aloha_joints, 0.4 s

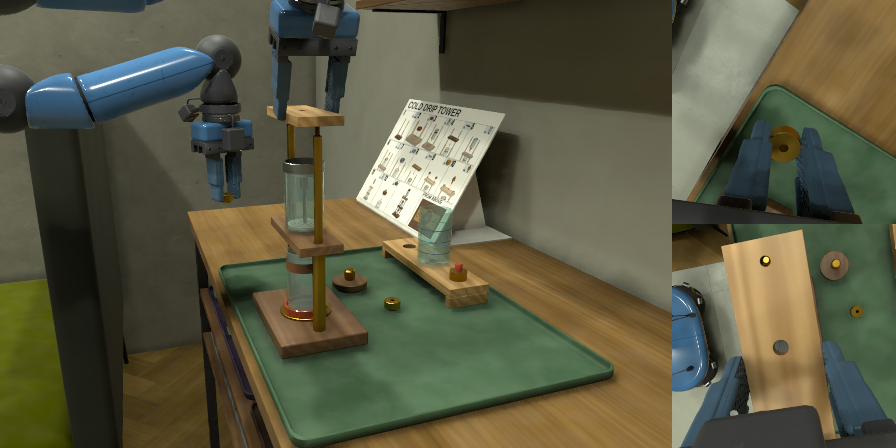R joints -10 68 41 20 -104 -74, 731 -20 315, -1 34 -94, 100 0 -1, 57. L joints 4 42 64 0 -107 -72, 665 255 148, 0 0 -100, 93 38 0, 22. Torso joints 756. Base. Camera 519 -718 378, 32 90 -29, 94 -34 0
[0.067, 0.738, 1.122, -0.002, -1.861, -1.254, 0.24, -0.183, 1.187, 0.712, 0.350, -1.823, -1.285, 0.61, 0.756, 0.000, 0.000, 0.000]

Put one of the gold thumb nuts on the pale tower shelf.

[0.067, 0.737, 1.124, -0.002, -1.862, -1.253, 0.00, -0.181, 1.174, 0.713, 0.349, -1.811, -1.291, 0.51, 0.756, 0.000, 0.000, 0.000]
